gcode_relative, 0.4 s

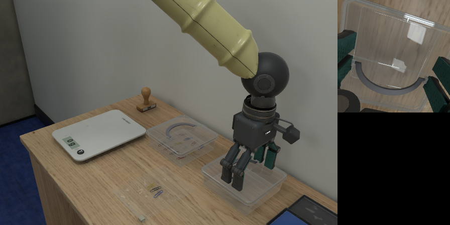R 404 -896 54, 0 0 -100, -71 71 0, 100. Camera -186 -768 534, 86 7 -50, 9 -100 1

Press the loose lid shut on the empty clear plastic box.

G91 G1 X0.3 Y-0.9 Z7.5 A0.0 B0.0 C0.0 S91.0
